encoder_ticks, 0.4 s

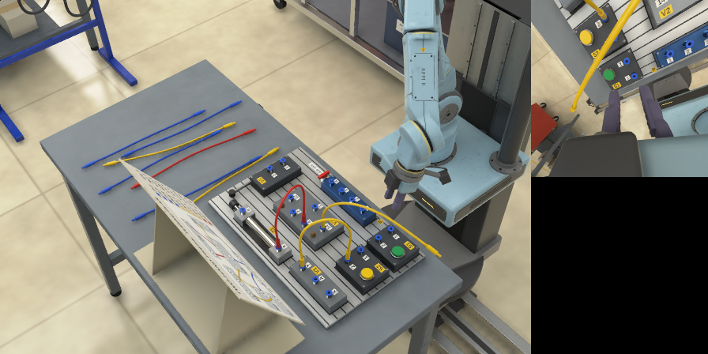R joints 11 14 54 120 163 -54 -87, 415 214 184, 25 -3 -97, -29 -96 -5, 26. Torso joints 455. Base. Camera 1202 881 1398, -37 -56 -74, -80 60 -5
2174,2204,2663,3410,3906,1438,1058,26,455,0,0,2048

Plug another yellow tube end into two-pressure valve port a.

2310,2298,2872,3369,3910,1384,1223,26,455,0,0,2048
